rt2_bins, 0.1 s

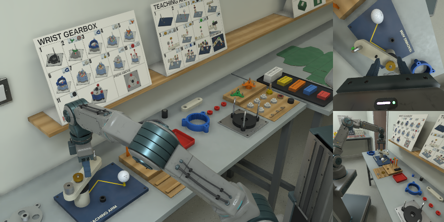R 495 -362 157, 0 0 -100, -7 100 0, 49. Base. Camera 473 632 989, -21 -82 -54, -97 25 0

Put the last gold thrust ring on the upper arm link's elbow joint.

0 107 123 123 128 129 152 142 128 128 128
